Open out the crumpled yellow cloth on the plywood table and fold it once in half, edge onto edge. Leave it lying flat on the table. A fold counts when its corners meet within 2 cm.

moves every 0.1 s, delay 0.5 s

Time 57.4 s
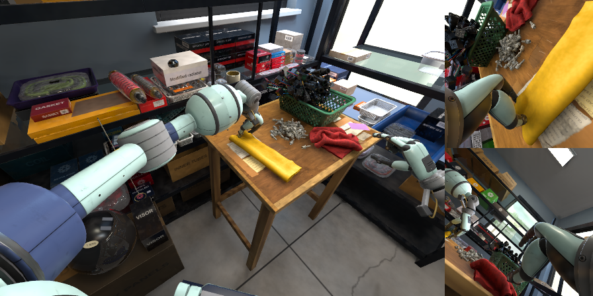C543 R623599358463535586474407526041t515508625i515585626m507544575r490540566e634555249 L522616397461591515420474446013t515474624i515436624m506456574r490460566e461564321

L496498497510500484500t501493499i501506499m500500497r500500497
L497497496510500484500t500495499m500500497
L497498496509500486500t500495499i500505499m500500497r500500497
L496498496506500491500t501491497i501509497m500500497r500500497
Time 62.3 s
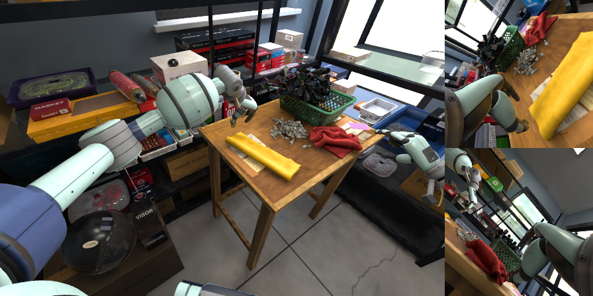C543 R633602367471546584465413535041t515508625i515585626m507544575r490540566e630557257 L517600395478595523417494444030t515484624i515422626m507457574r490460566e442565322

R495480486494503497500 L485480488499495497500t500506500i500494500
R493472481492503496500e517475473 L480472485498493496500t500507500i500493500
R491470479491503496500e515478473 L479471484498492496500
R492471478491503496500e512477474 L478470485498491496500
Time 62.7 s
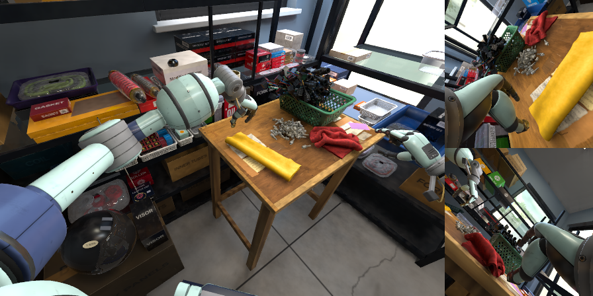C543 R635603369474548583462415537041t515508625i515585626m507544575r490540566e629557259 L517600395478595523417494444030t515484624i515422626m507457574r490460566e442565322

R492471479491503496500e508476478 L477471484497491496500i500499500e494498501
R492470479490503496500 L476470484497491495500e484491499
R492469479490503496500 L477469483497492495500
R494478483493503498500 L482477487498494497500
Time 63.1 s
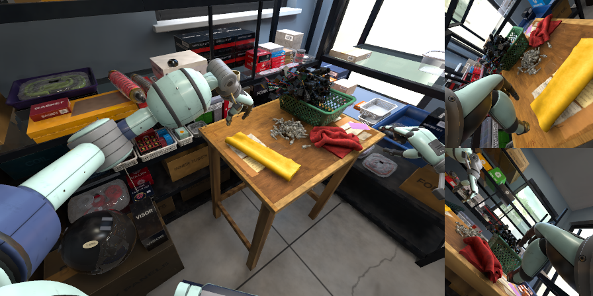C543 R633596364479557580461420546041t515508625i515585626m507544575r490540566e638546244 L511592391481596519422497438039t514490624i515416626m507457574r490460566e433564322

R497489492
hold
hold
L500499499
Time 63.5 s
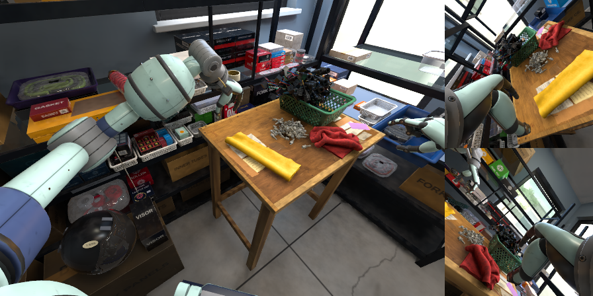C543 R630586357485567573460428557041t515508625i515585626m507544575r490540566e641538233 L503582385485598514429499430041t515492624i515415626m507457574r490460566e427563321

hold
hold
hold
hold
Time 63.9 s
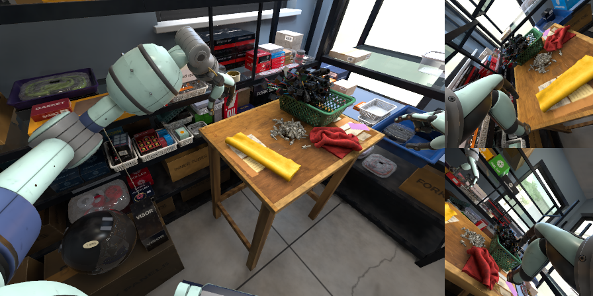C543 R629581353488571569460433563041t515508625i515585626m507544575r490540566e641534227 L499577382487598512433500426041t515492624i515415626m507457574r490460566e422560321

hold
hold
hold
R500499498
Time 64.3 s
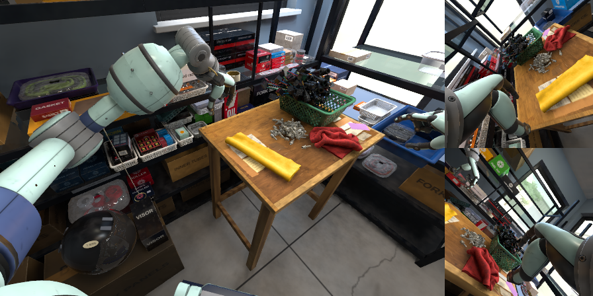C543 R629581353488571569460433562041t515508625i515585626m507544575r490540566e642534228 L499576382487598512433500426041t515492624i515415626m507457574r490460566e423560321

hold
hold
hold
hold
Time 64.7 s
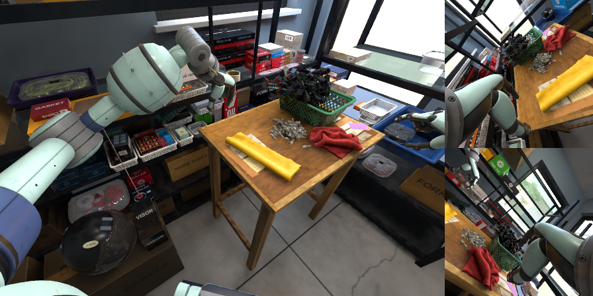C543 R629581353488571569460433562041t515508625i515585626m507544575r490540566e642534227 L499576382487598512433500426041t515492624i515415626m507457574r490460566e422560321

hold
hold
hold
hold
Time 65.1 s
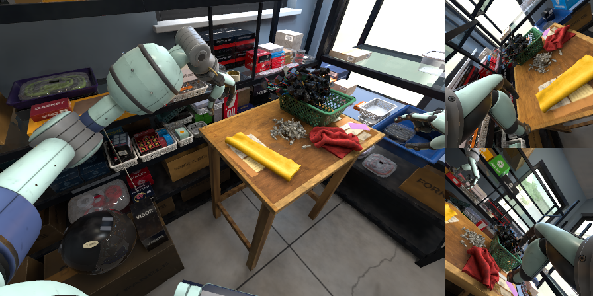C543 R629581353488571569460433562041t515508625i515585626m507544575r490540566e641534227 L499576382487598512433500426041t515492624i515415626m507457574r490460566e422560321

done
